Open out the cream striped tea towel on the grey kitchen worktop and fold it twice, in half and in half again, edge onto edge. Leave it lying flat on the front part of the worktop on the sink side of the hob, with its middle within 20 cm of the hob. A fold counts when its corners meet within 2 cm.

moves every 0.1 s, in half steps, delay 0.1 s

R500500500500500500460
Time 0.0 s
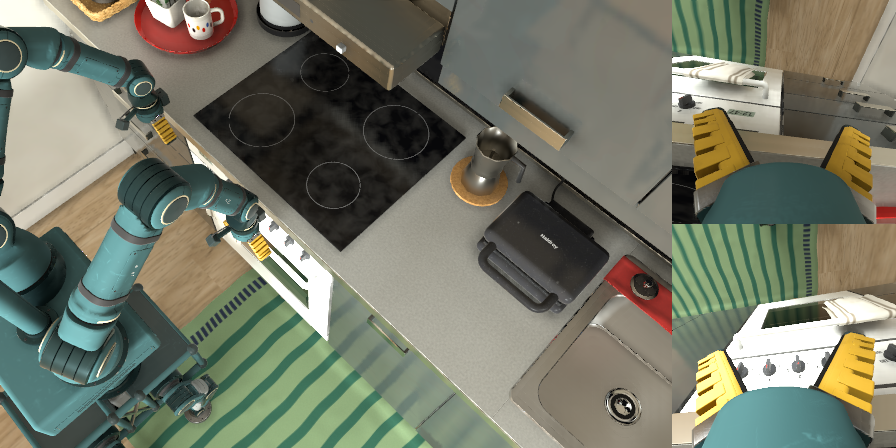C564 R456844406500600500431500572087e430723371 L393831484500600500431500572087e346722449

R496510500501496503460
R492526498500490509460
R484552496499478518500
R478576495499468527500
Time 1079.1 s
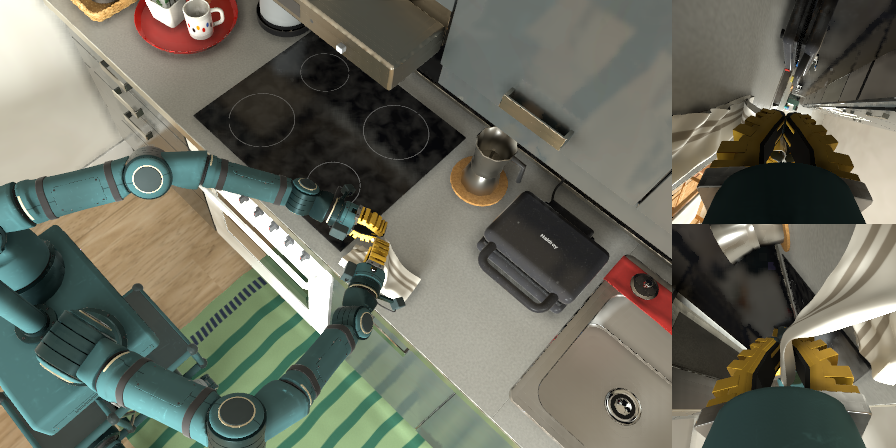C564 R534807383534514593476597494004e465766281 L535810395591520464524403506000e410776414

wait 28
L500500500500500500520
hold
hold
hold
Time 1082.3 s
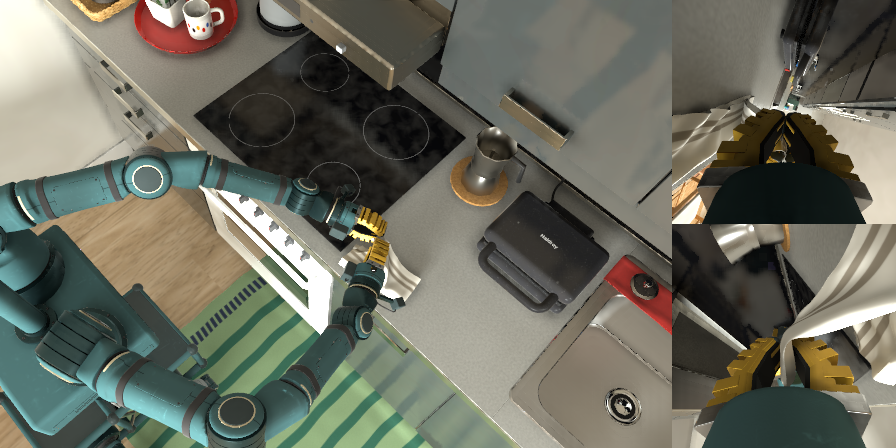C564 R534807383534514593476597494004e465766281 L535810395591520464524403506000e410776414

hold
hold
hold
L498502499
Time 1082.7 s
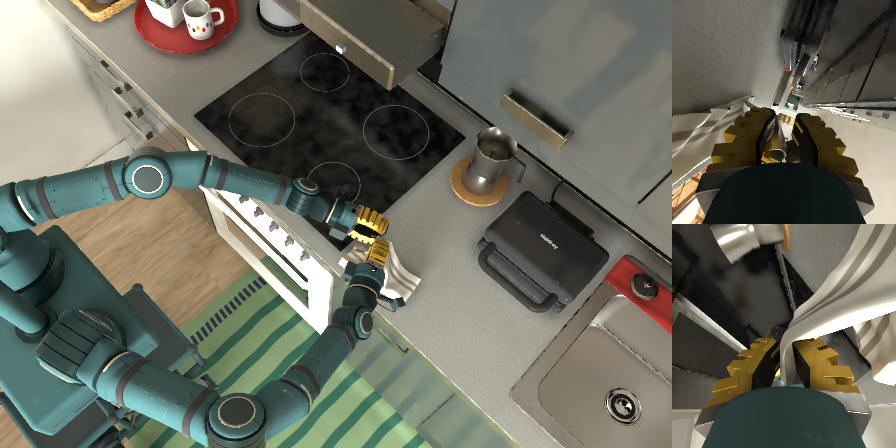C564 R534807383534514593476597494004e465766281 L535810395591520464524403506022e410776414

hold
hold
L499502502500500500514
hold
L496502503
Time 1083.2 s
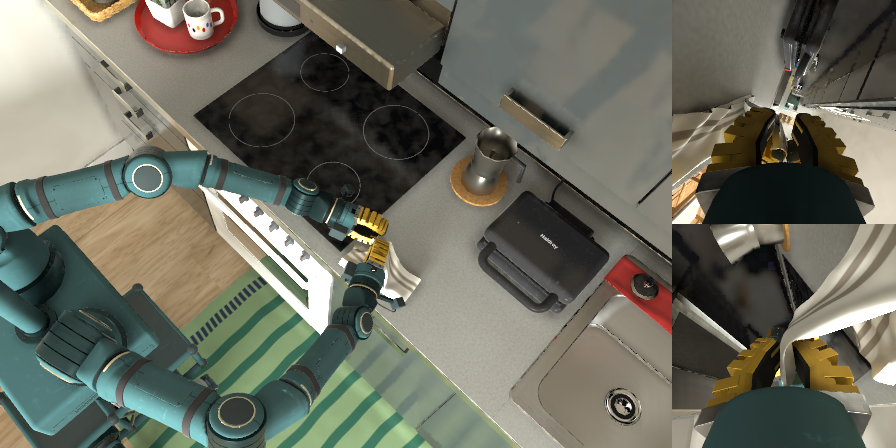C564 R534807383534514593476597494004e465766281 L535810395591520464524403506022e410776415

L493504505
L489504508
L485504508
L485502508
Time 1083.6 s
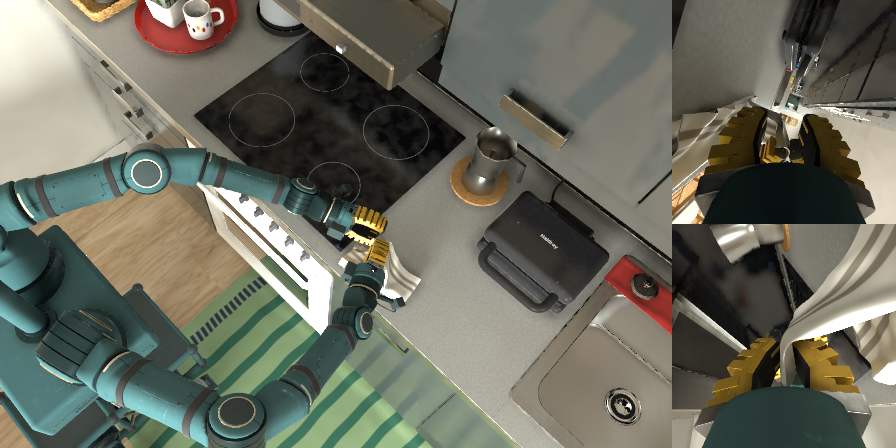C564 R534807383534514593476597494004e465766281 L534811396591520464524403506037e409776417

L488502505
L494502503
L496502500
hold
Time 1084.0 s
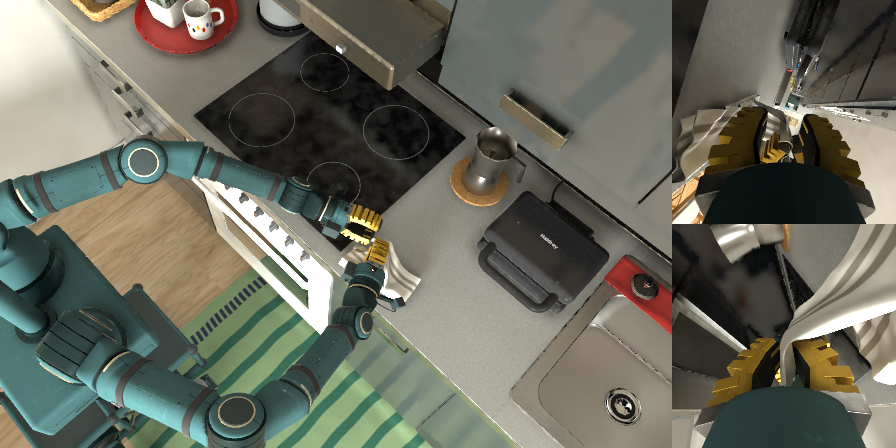C564 R534807383534514593476597494004e465766281 L531811397591520464524403506037e407775422

hold
hold
L502500496
L505500491
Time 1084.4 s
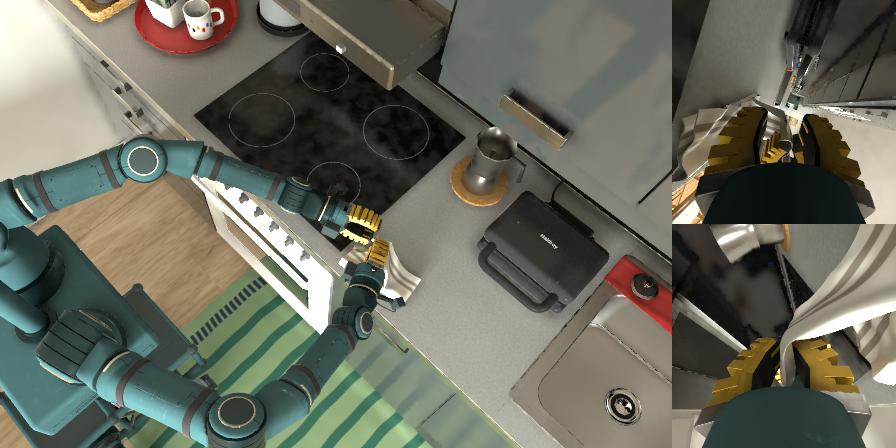C564 R534807383534514593476597494004e465766281 L531811397591520464524403506037e407775422

L506498485
L508496481
L508492481
L508492486
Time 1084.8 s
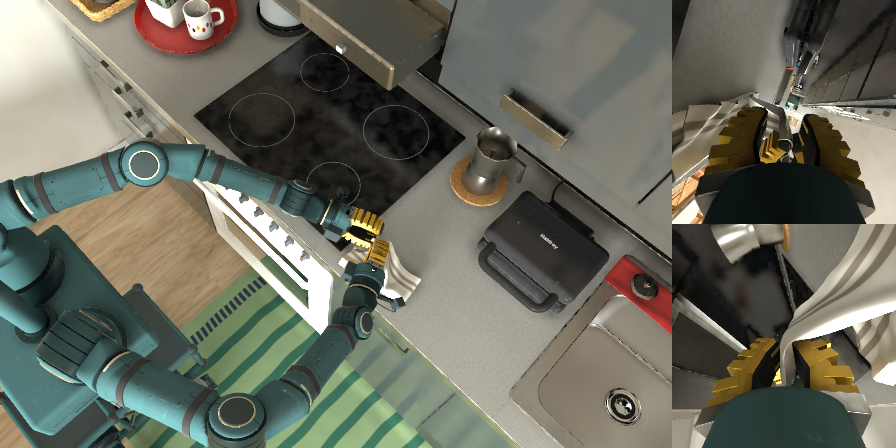C564 R534807383534514593476597494004e465766281 L532811394591520464524403506037e408775420

L507490495
L506490497
L504490500
L504492500
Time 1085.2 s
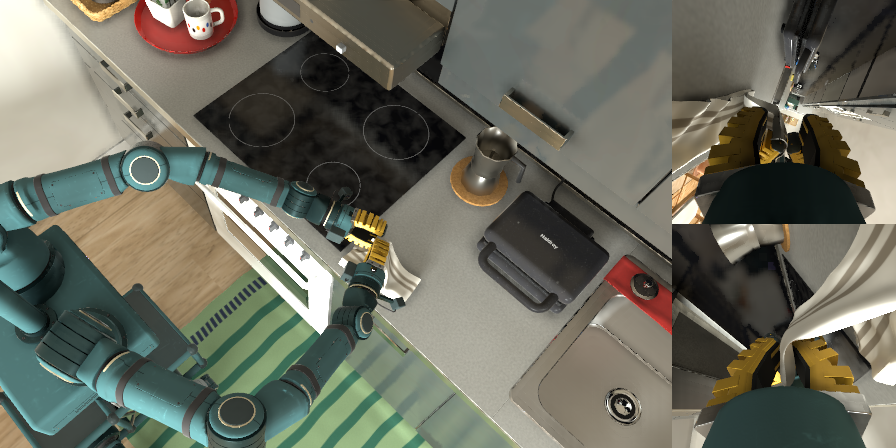C564 R534807383534514593476597494004e465766281 L534809392591520463524403506037e409775417

L505492503
L504494502
L503494504
L502496505
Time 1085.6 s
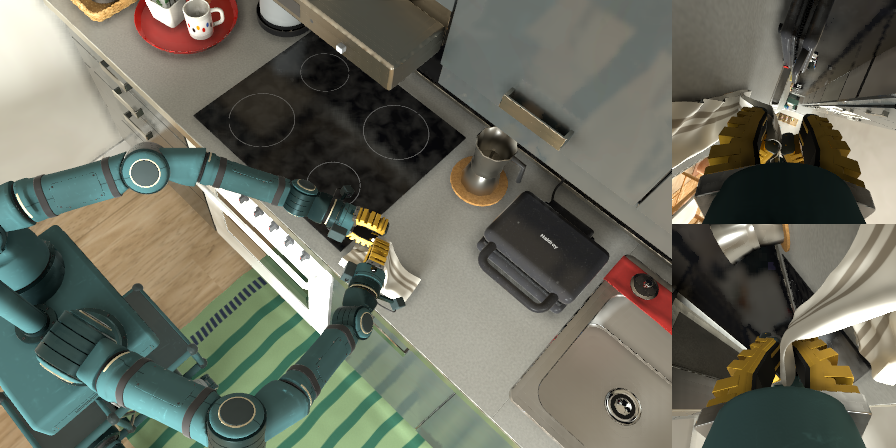C564 R534807383534514593476597494004e465766281 L534807393591520464524403506037e409774416

L503496506
L504494505
L504494502
L502494501
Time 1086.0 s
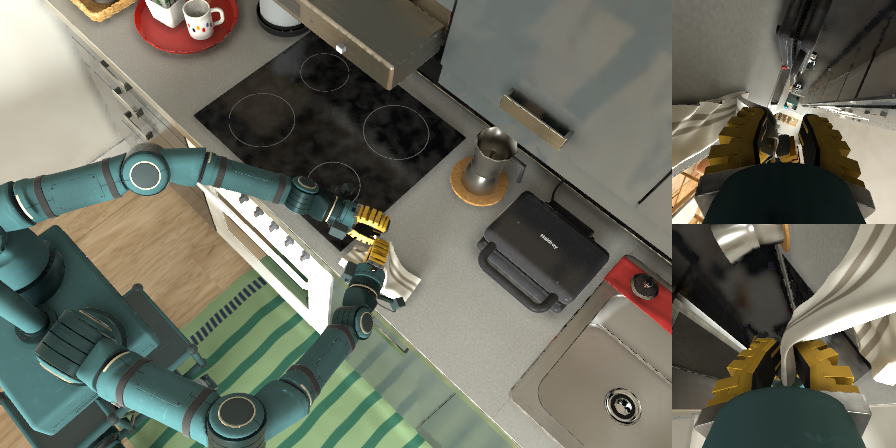C564 R534807383534514593476597494004e465766281 L535806394591520464524403506037e410773415

hold
L502496501
L502498501
hold
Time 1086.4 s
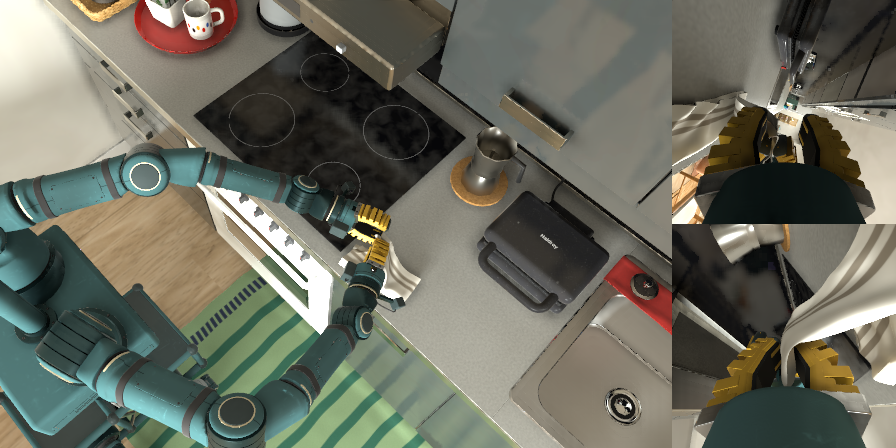C564 R534807383534514593476597494004e465766281 L535806394591520464524403506037e410773414

hold
L500498500
L500496500
L500494500
L502492501
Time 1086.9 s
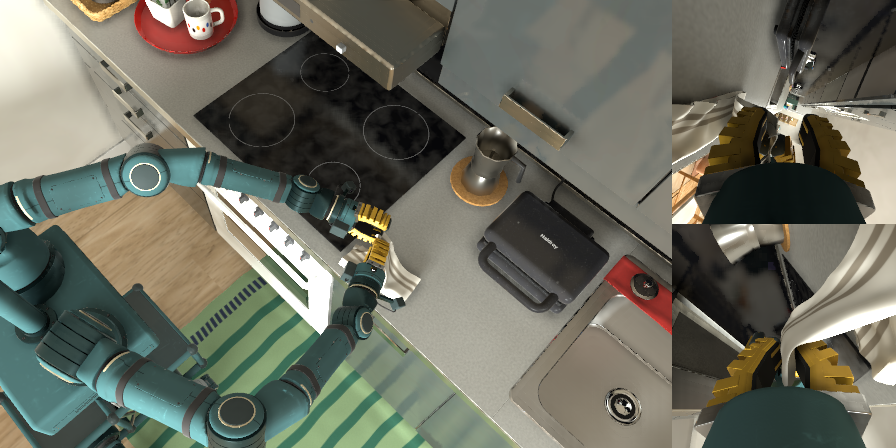C564 R534807383534514593476597494004e465766281 L536805394591520464524403506037e410773414

L503490499
L503490499
L501492498
L501492498
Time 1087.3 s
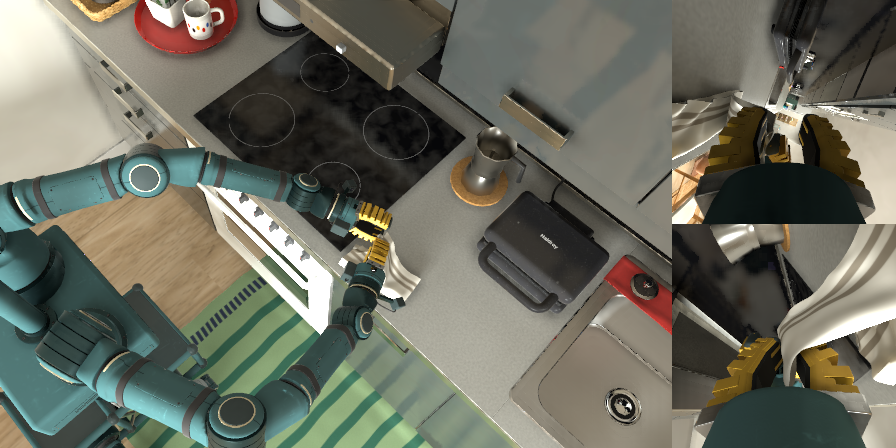C564 R534807383534514593476597494004e465766281 L536803394591520464524403506037e410772413

L500494496
L500496496
L500498496
hold
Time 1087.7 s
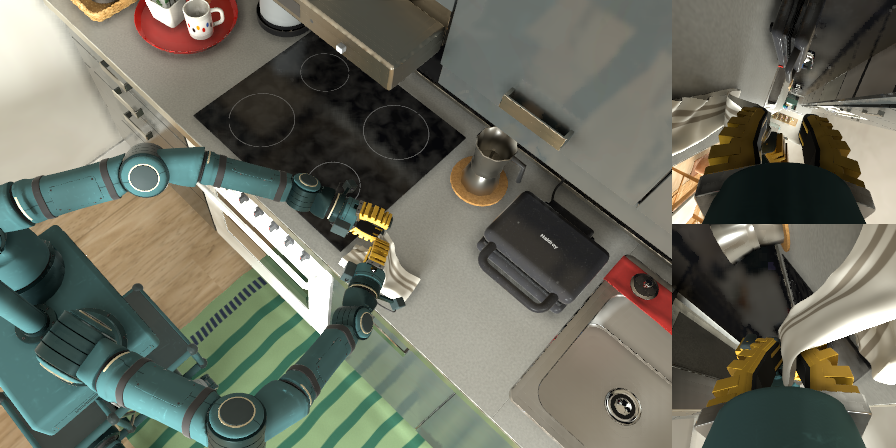C564 R534807383534514593476597494004e465766281 L536802393591520464524403506037e410771413

L499498497
hold
L500500500
hold
hold
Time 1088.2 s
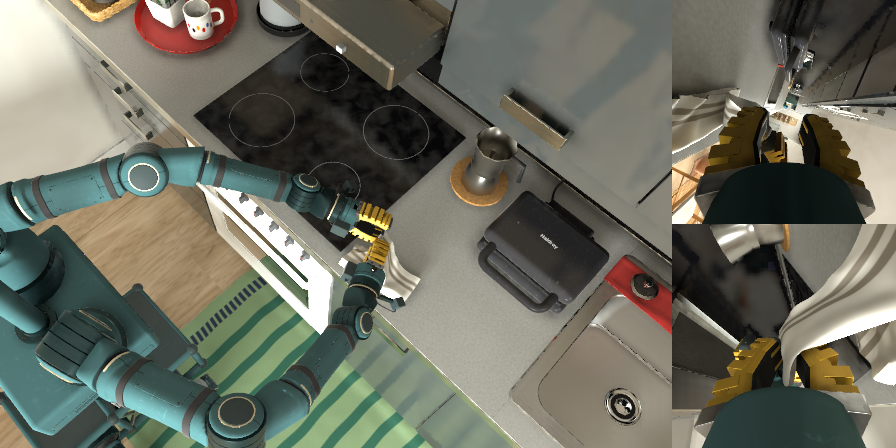C564 R534807383534514593476597494004e465766281 L536802393591520464524403506037e410771413

L502500501
L501502503
L502502505
L502502508
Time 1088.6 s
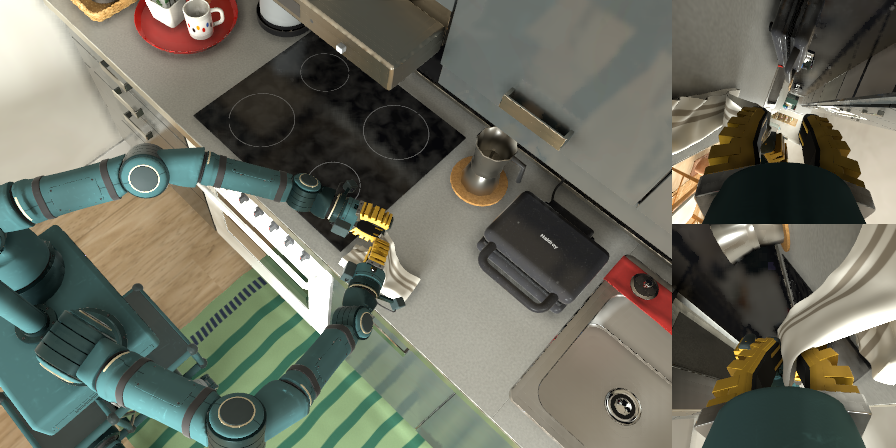C564 R534807383534514593476597494004e465766281 L536802393591520464524403506037e410771412

L502502508
L502504508
L502506508
L501508507
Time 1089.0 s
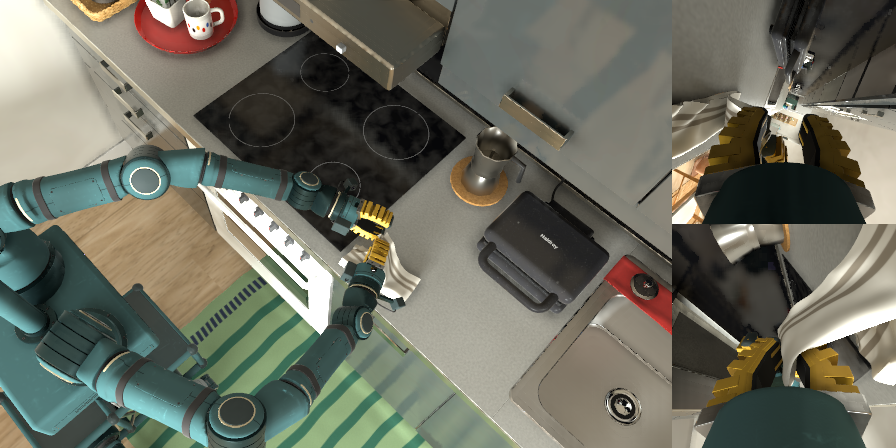C564 R534807383534514593476597494004e465766281 L537803395591520464524403506037e410772412

L502508505
L502508505
L501506503
L500504504
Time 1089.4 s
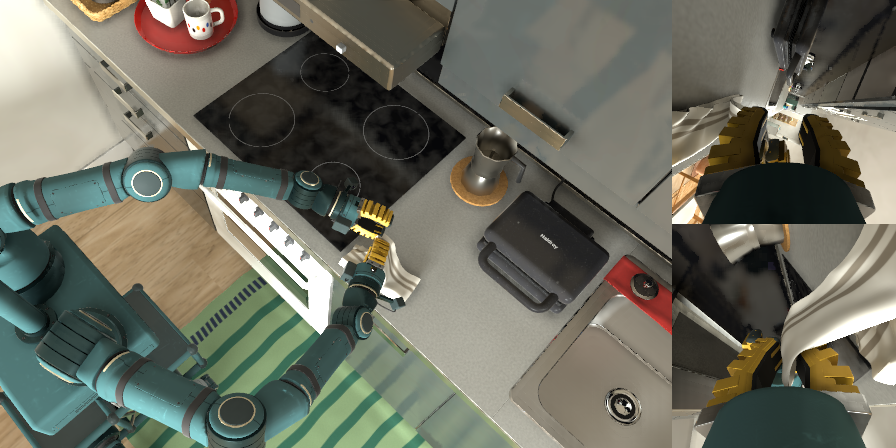C564 R534807383534514593476597494004e465766281 L537804396591520464524403506037e411774411

hold
hold
hold
L498504499
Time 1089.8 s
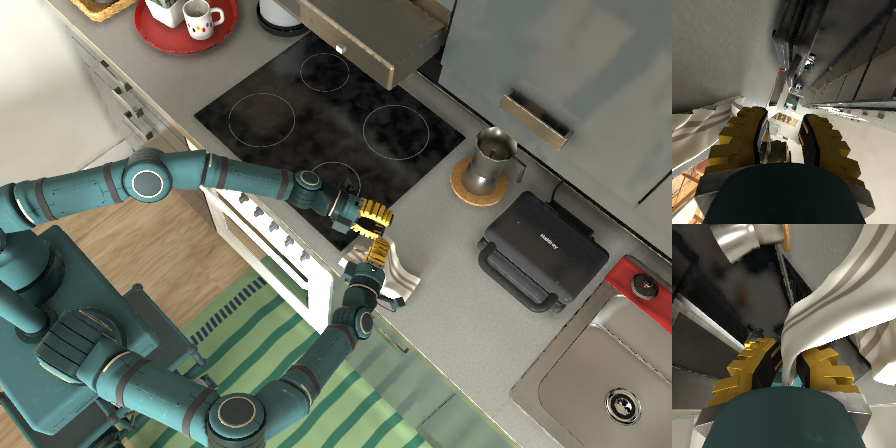C564 R534807383534514593476597494004e465766281 L537805397591520464524403506037e411775412

L496510498
L496516500
L494520499
L493520501
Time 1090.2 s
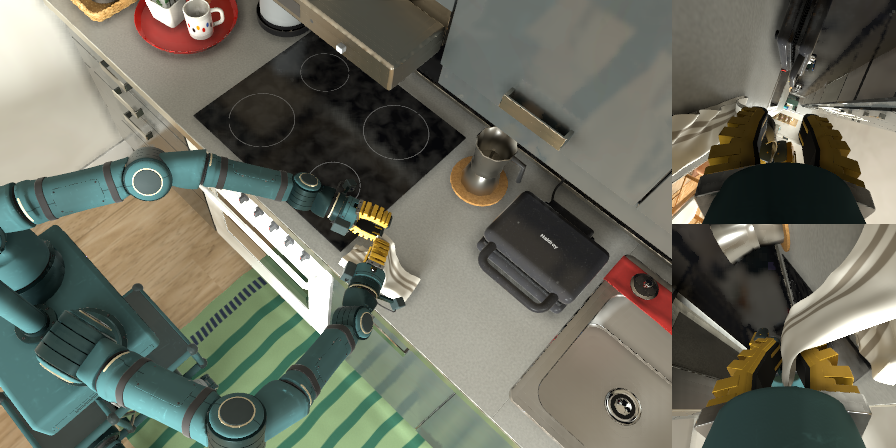C564 R534807383534514593476597494004e465766281 L536807396591520464524403506037e410775413

L492520498
L494518494
L497514489
L501508485
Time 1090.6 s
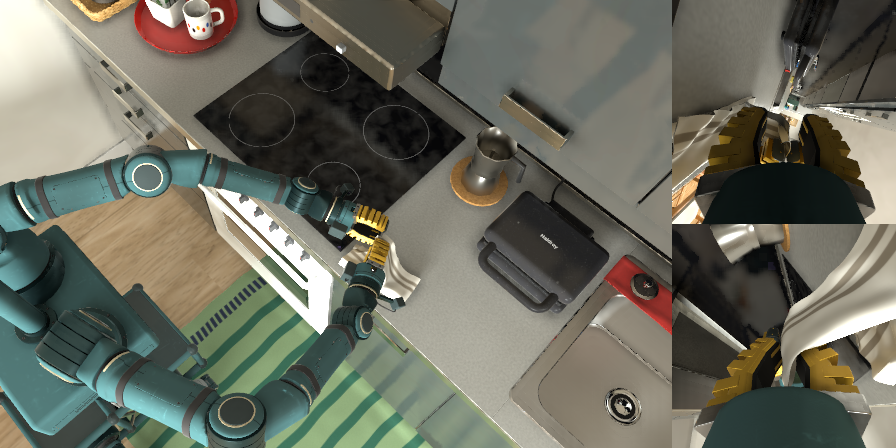C564 R534807383534514593476597494004e465766281 L535811396591520464524403506037e410776415

L503504481
L508502481
L511500488
L515500490
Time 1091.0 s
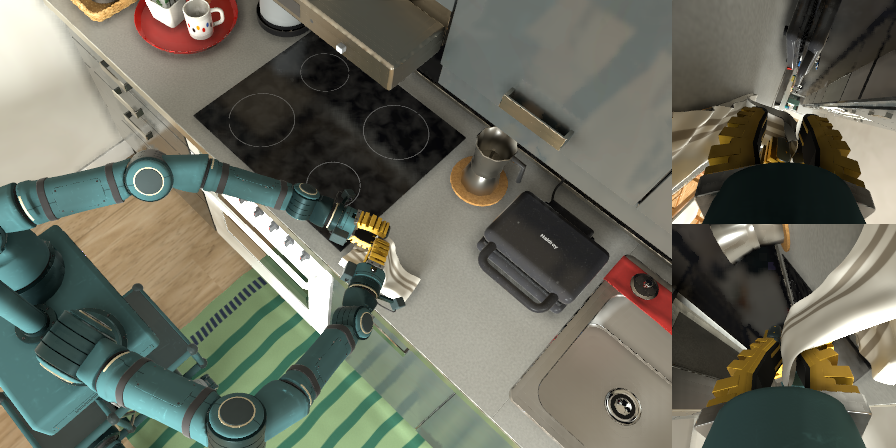C564 R534807383534514593476597494004e465766281 L536812392591520464524403506037e410778413

L515502490
L514502491
L510500494
hold
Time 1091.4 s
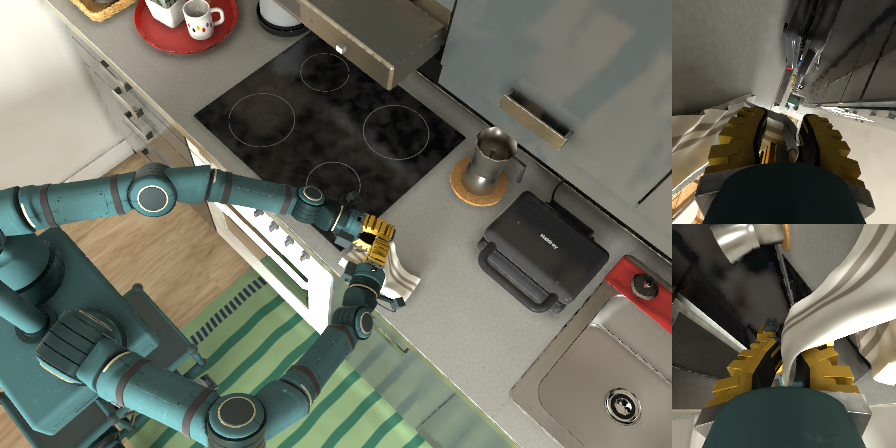C564 R534807383534514593476597494004e465766281 L539812390591521464524403506037e412781407

hold
hold
L502500501500500500487
hold
hold
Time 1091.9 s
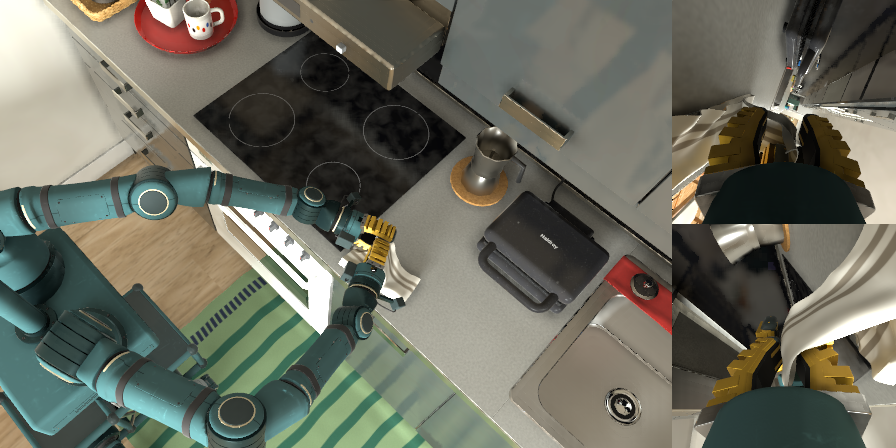C564 R534807383534514593476597494004e465766281 L539812390591520464524403506037e412783405

hold
hold
hold
L500498500
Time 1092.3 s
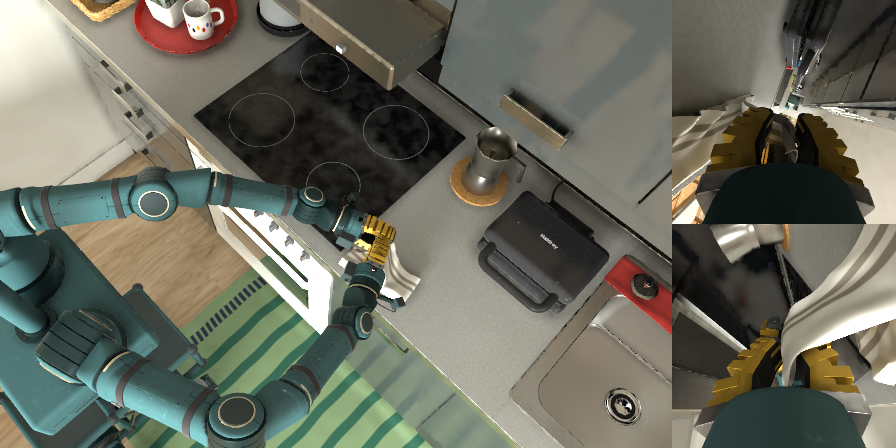C564 R534807383534514593476597494004e465766281 L539812390591520464524403506026e413783405

hold
L500496500500500500487
hold
L502496501
hold
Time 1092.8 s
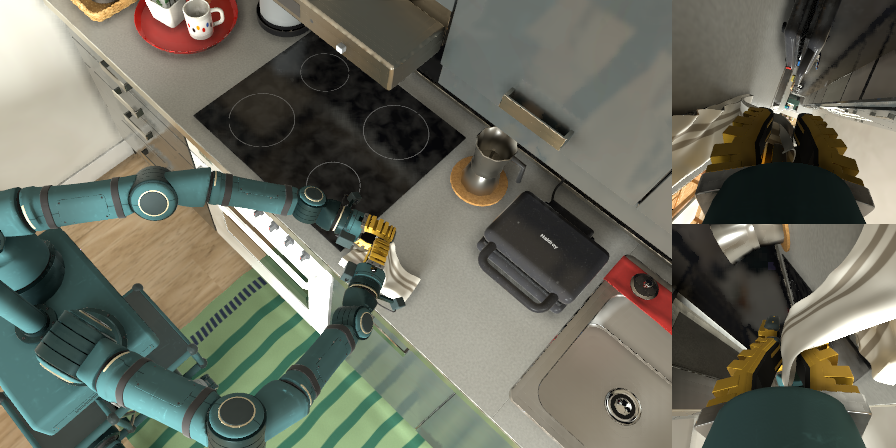C564 R534807383534514593476597494004e465766281 L539811390591520464524403506020e413782405

L500498500500500500493
hold
L500498500500500500497
hold
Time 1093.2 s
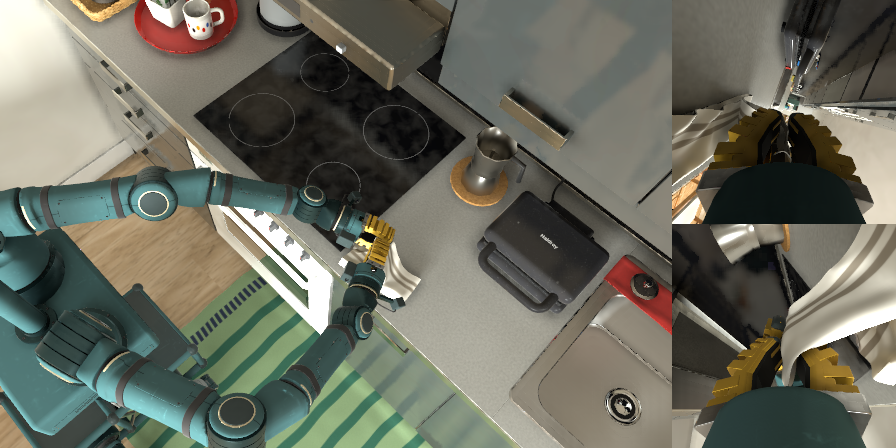C564 R534807383534514593476597494004e465766281 L539811390591520463524403506008e413782405

L500500500500500500505
L500500500
hold
hold
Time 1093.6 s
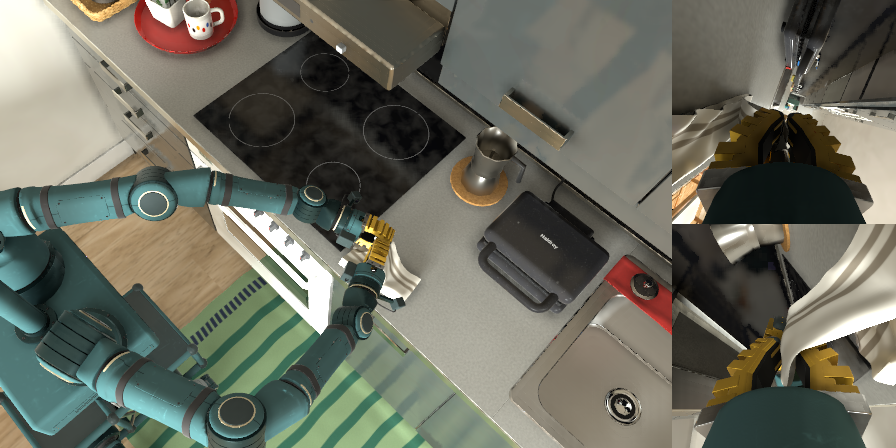C564 R534807383534514593476597494004e465766281 L539811390591520464524403506007e413782405

L498500499
hold
hold
hold
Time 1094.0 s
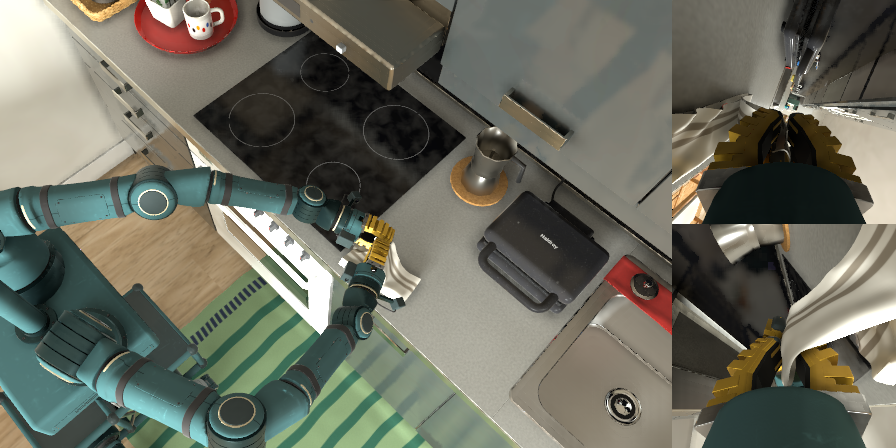C564 R534807383534514593476597494004e465766281 L539811390591520464524403506007e412782405

hold
L499500502
L498498504
L496498503
L496498503
L496498503
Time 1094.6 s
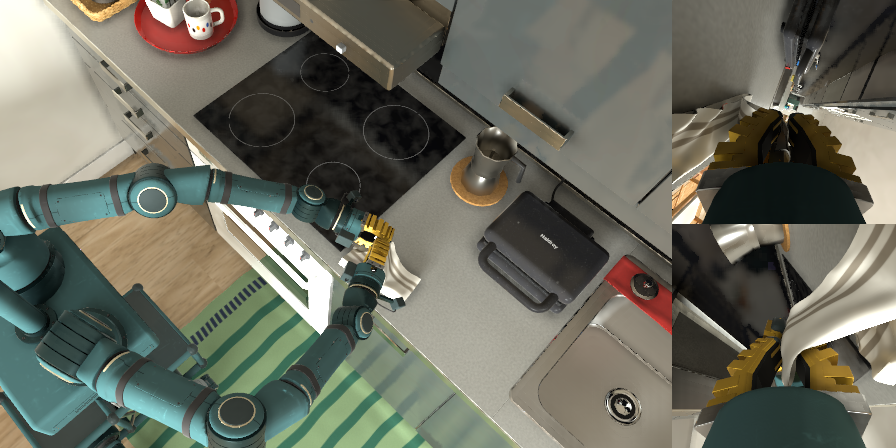C564 R534807383534514593476597494004e465766281 L539810391591520464524403506007e412781406

L495498502
L494498503
L495496504
L495496504
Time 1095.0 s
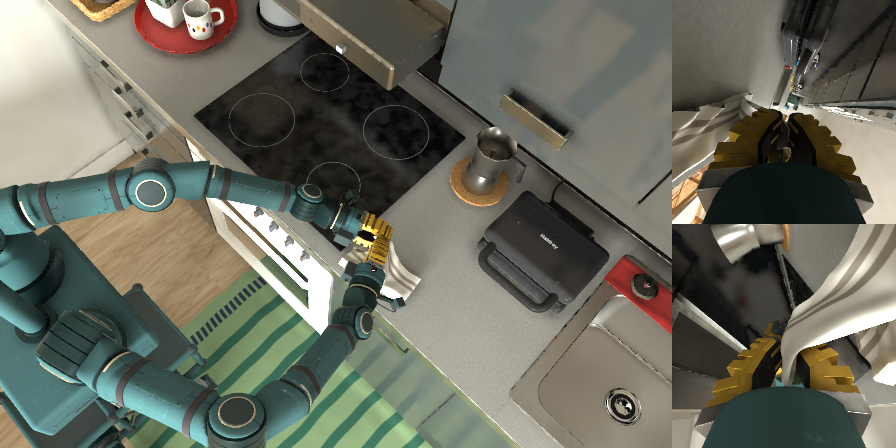C564 R534807383534514593476597494004e465766281 L538810391591520464524403506007e412779409

L496498503
L496500503
L497498501
hold
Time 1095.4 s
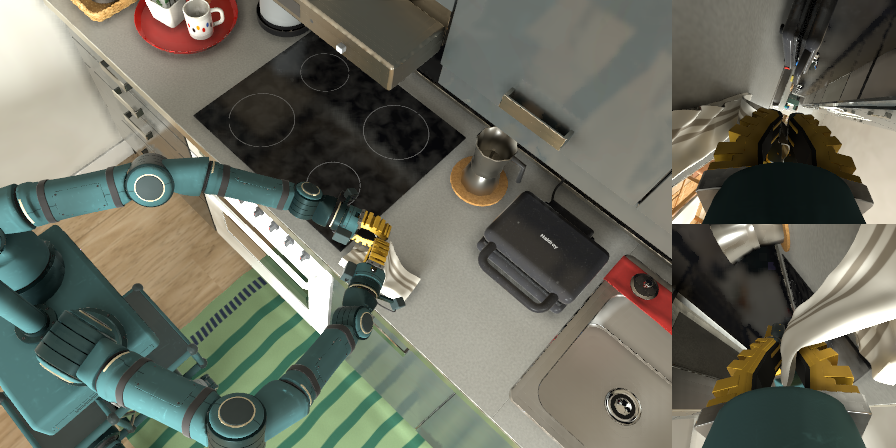C564 R534807383534514593476597494004e465766281 L537809392591520464524403506007e411777410

hold
L500500500
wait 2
L499500502
hold
L496498503
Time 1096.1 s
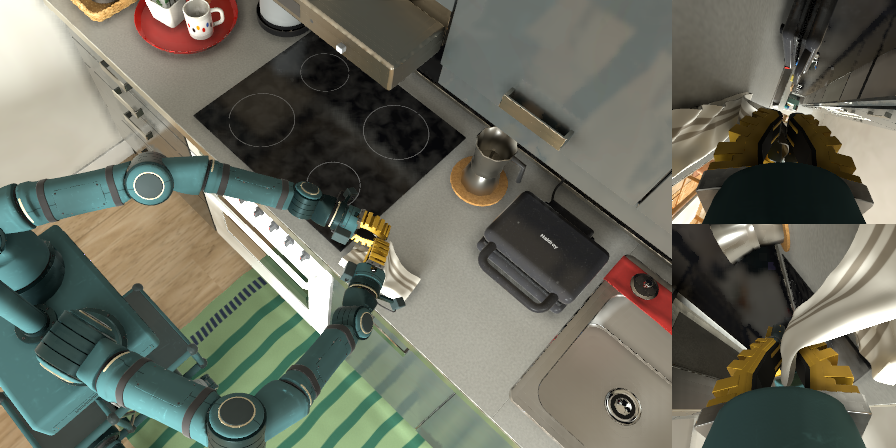C564 R534807383534514593476597494004e465766281 L537809392591520463524403506007e411777411

L495498504
L494498506
L494500506
hold
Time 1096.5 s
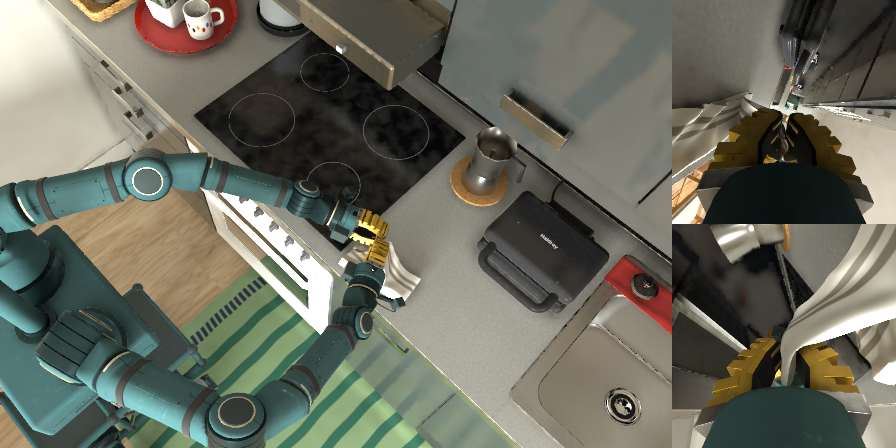C564 R534807383534514593476597494004e465766281 L536809393591520464524403506007e410776413

L496500503
hold
hold
hold
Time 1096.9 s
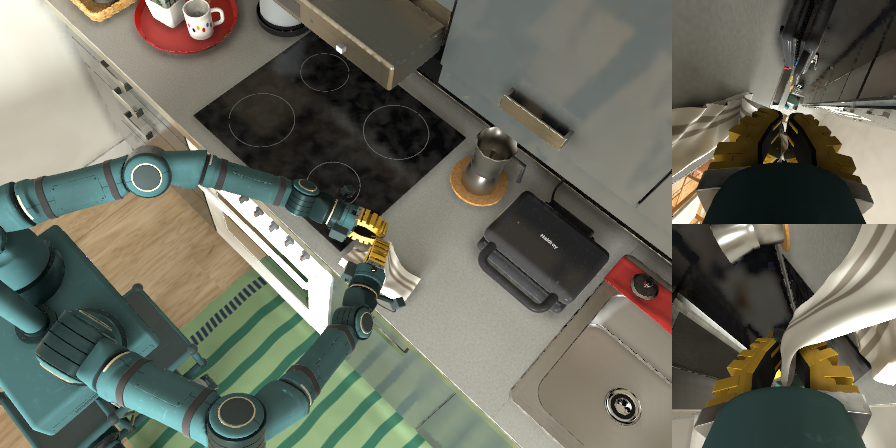C564 R534807383534514593476597494004e465766281 L535809393591520463524403506007e410775414

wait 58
L497500501501500498500
L497502501504500497500
L497506501508502498500
L499508497511502497500
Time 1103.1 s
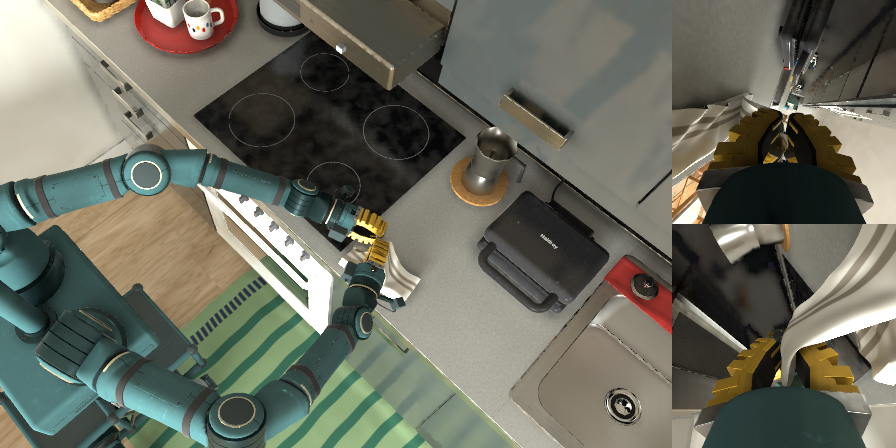C564 R534807383534514593476597494004e465766281 L535809394591520464523403504007e409775415

L497508496512504495500
L497508496512504495500
L497508496514504494500
L498508495514502494500
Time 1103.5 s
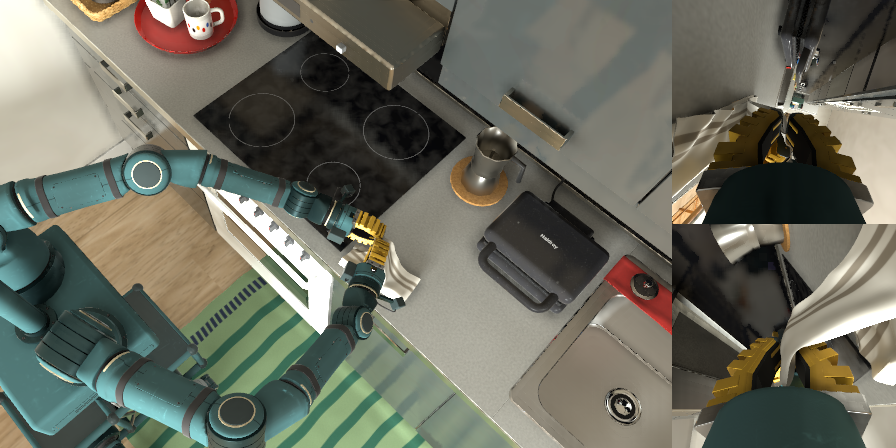C564 R534807383534514593476597494004e465766281 L534811393591520463520402495007e409776416

L497508496512502495500
L497506496508502498500
L498502499505502498500
hold
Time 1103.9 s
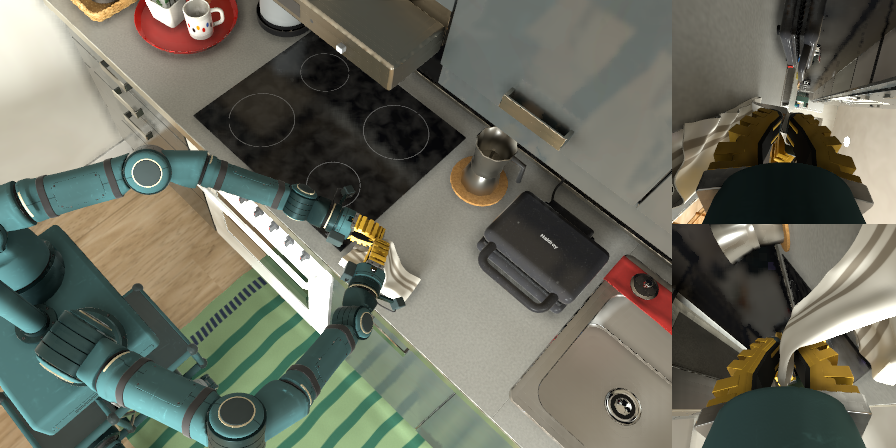C564 R534807383534514593476597494004e465766281 L534812392591521464517402487007e409777417

L500500500
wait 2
L502498501495498502500
L503496504489496503517
L504492505484496505500
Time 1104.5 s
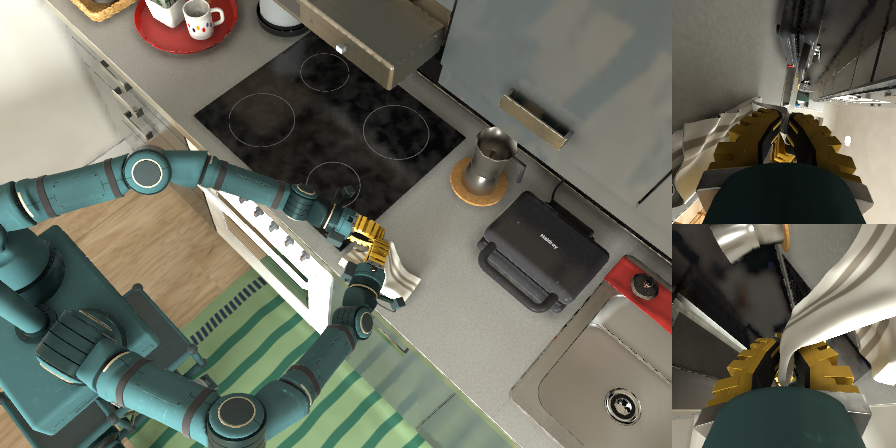C564 R534807383534514593476597494004e465766281 L534812392591520464517402488007e409777417

L503490506482496508500
L504492505485496508500
L503494504488498505500
L502500501492498502500
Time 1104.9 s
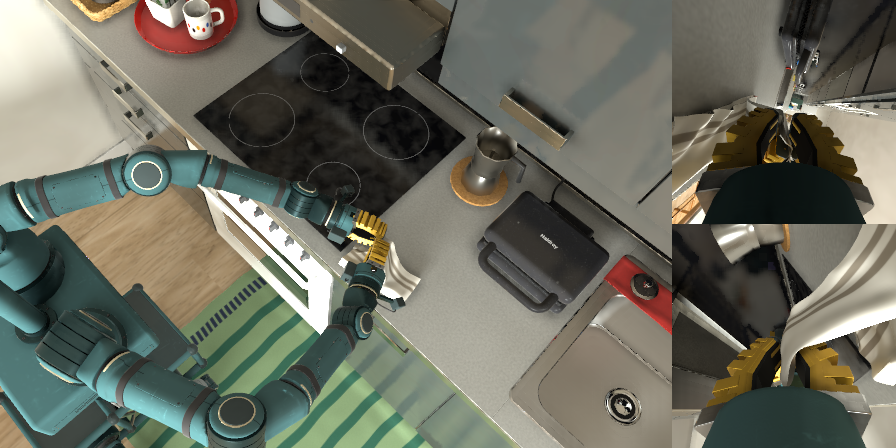C564 R534807383534514593476597494004e465766281 L535810393591520464522402500024e410776415

L499500502495498502508
L499502502495498502500
L499500502495500502500
L494500503
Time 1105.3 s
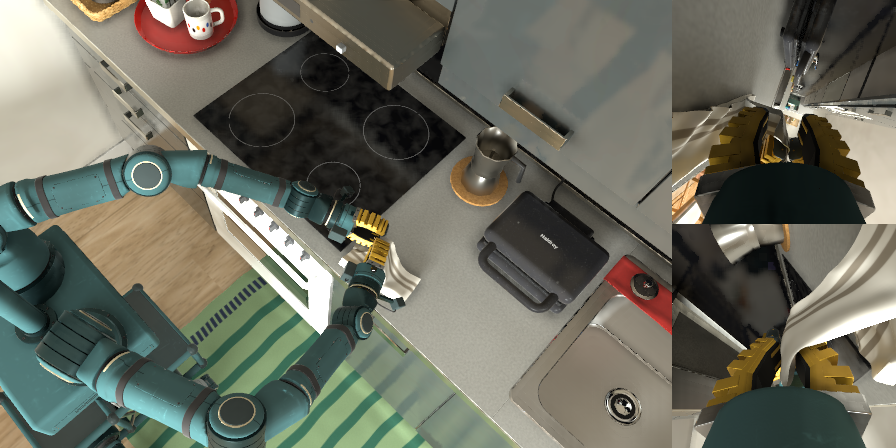C564 R534807383534514593476597494004e465766281 L535810394591520464523403505035e410776415

L489500508499500502500
L483498514
L482498513
L483498511
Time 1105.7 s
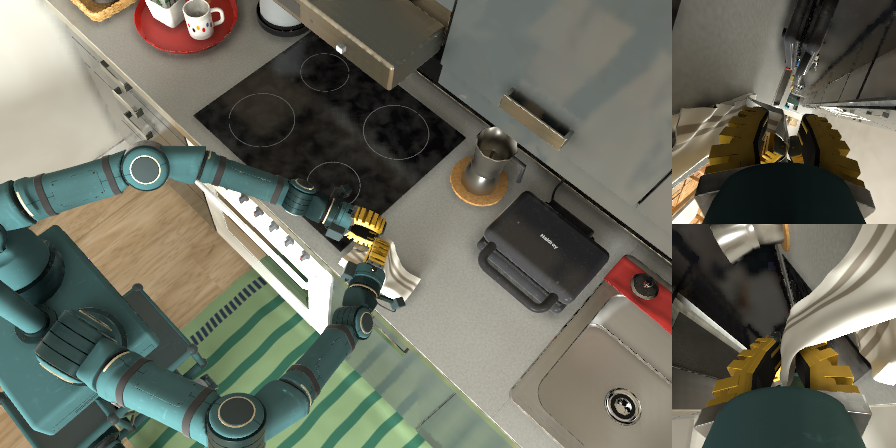C564 R534807383534514593476597494004e465766281 L533810395591520464524403506035e408775419

L487498507
hold
hold
hold
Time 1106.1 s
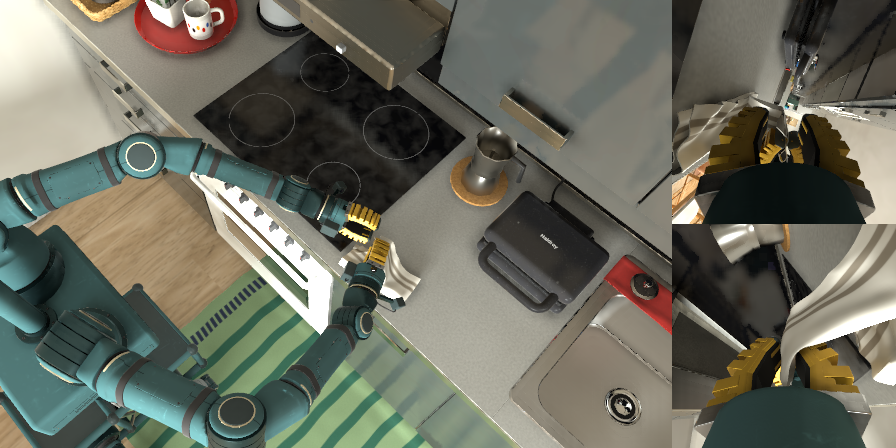C564 R534807383534514593476597494004e465766281 L530810397591520464524403506035e406774424

hold
L504502497501492498500e501516507
L506504494503488499500
L505508491504488502500
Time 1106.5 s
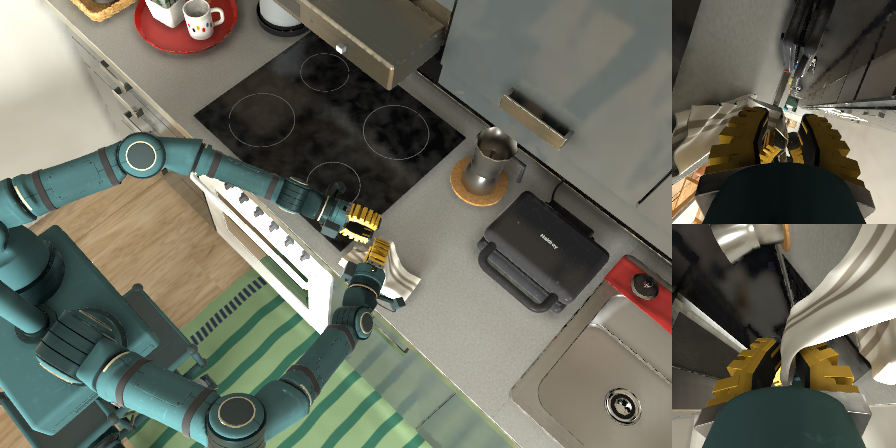C564 R534807383534514593476597494004e465766281 L531810396592520467523403507035e406775424

L506504494504490502500e504494488
L506502492504490502500e505480478
L506508494502490501500e508474468
L507504495503488499500e510468460
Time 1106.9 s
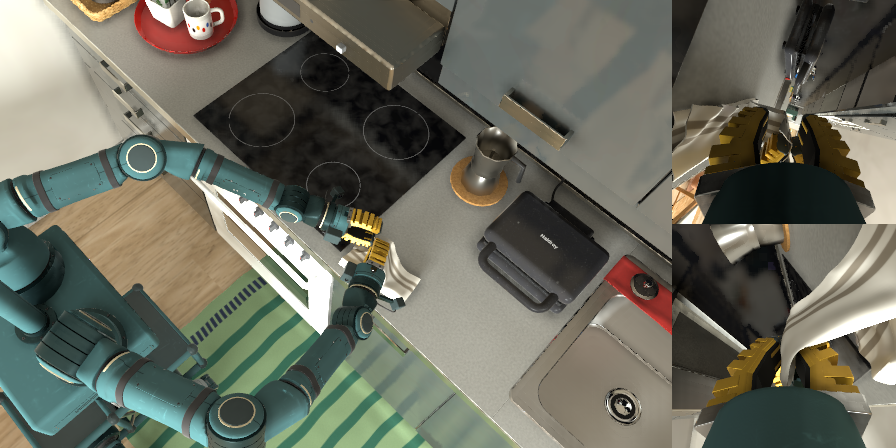C564 R534807383534514593476597494004e465766281 L532811395594522474525403506035e407775423

L511502497503490499500e512480461
L516502495502492501500
L518504492
L520504488500498500483
